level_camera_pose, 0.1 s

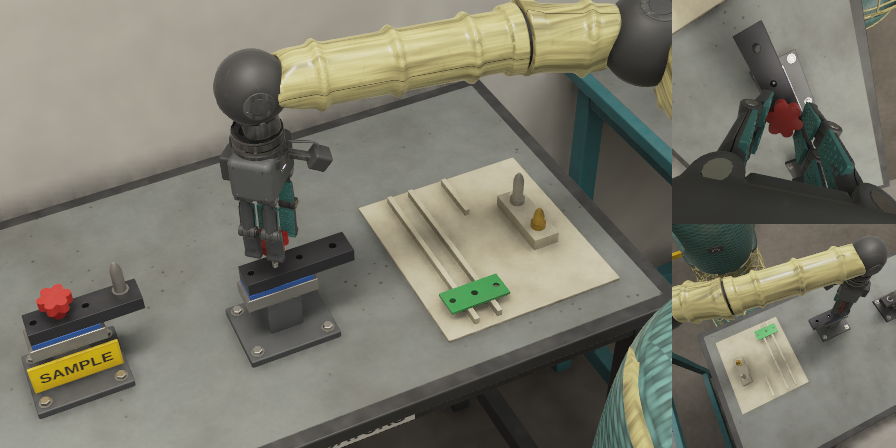R -136 973 1045, 0 100 0, -31 0 -95, 37. Camera 1996, -4 68 74, 100 5 0
R466743511500600500469500405037

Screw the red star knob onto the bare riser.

R466745511500600500469500405000
